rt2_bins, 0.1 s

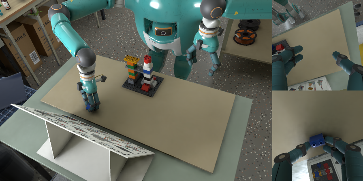R 607 -170 30, 25 -5 -97, 45 89 7, 29, tips 0 -24 146, 12 24 147, -12 20 147. L 411 248 204, 0 0 -100, 49 87 0, 70, tips 0 44 146, 12 -43 147, -12 -43 147. Base. Camera 1056 305 784, -59 -31 -75, -38 92 -8

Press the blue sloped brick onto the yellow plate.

0 128 128 128 128 128 128 208 128 131 127 128 126 127 128 127 127 128 128 128 128 128 128 113 128 128 128 128 128 128 128 128 128 128 128 128
